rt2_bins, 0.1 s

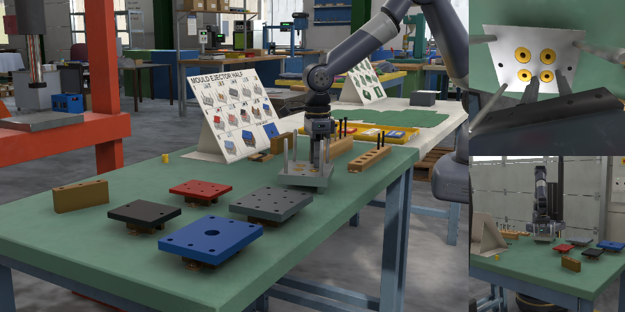R 441 281 912, 0 0 -100, 57 -82 0, 35. Base. Camera -66 1542 1252, 50 -83 -23, -86 -51 -1

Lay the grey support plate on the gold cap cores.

0 128 128 135 128 128 128 173 128 128 128
